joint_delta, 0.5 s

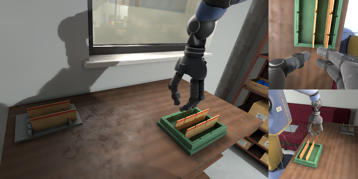R joints 129 36 -119 134 -66 21 5, 535 -154 164, -5 -1 -100, -100 2 5, 15, tips 0 -20 177, 15 18 178, -15 18 178. Torso joints 629. Camera 264 282 447, 70 -54 -46, -56 -82 11

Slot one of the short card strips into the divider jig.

R476405528411516518521500t500500500i500500500m500500500
